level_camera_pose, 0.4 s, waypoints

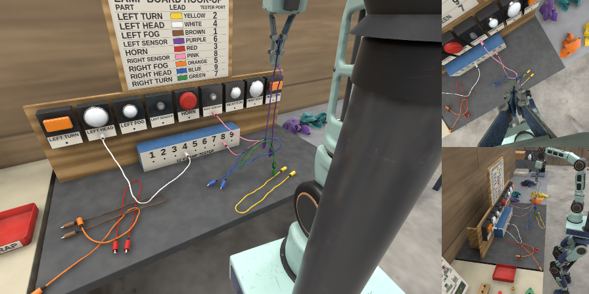R 157 116 692, -2 99 15, 98 -1 21, 0. Base. Camera 558, -1 52 86, 100 1 0
R539529423498599515598499521000 B500500500

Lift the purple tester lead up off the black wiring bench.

R542529413503600505598496521001 B499500500
